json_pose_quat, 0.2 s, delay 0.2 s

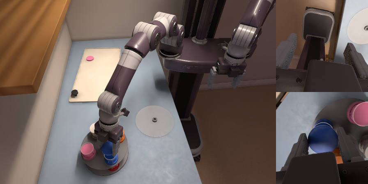R 570 -479 186, 21 -11 -97, -47 -88 0, 58. L 350 -7 323, 0 0 -100, 0 -100 0, 94. Base. Camera 914 -360 853, -70 0 -72, 0 100 0
{"right": {"position": [0.570, -0.479, 0.186], "rotation": [0.030, 0.963, -0.238, 0.118], "gripper": 0.058}, "left": {"position": [0.350, -0.007, 0.323], "rotation": [0.000, -1.000, 0.000, 0.000], "gripper": 0.094}, "base": [0.000, 0.000, 0.000]}

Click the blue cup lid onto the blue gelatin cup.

{"right": {"position": [0.570, -0.479, 0.158], "gripper": 0.043}}
